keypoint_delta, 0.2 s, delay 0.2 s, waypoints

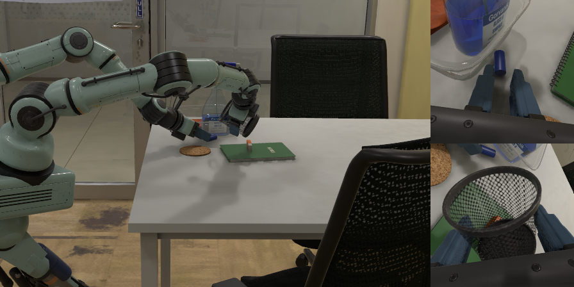R 88 465 1774, -1 66 75, 42 -68 60, 81. L -28 552 1894, 67 50 54, 63 0 -78, 25. Camera 1337, 1 29 96, 100 -2 0

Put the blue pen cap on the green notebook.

R501500500504493506495506494 L511507509501498498502498498
